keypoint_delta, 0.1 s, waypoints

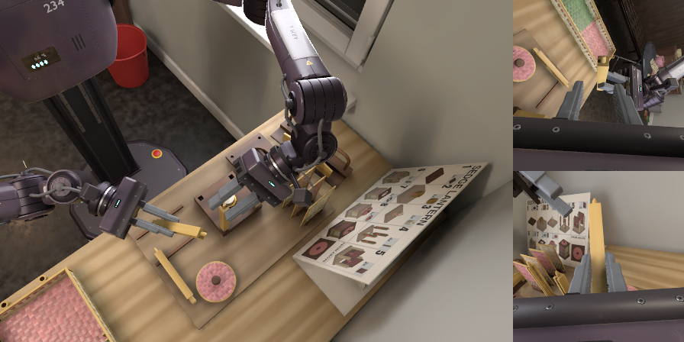R -122 695 230, 94 18 -30, -33 11 -94, 17. L -17 631 246, -74 54 -41, -64 -75 16, 38. Base. Camera 943, 6 89 46, 100 -7 0

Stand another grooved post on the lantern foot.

R500500501495502483506498515 L491500489500496494498498498 B500500500
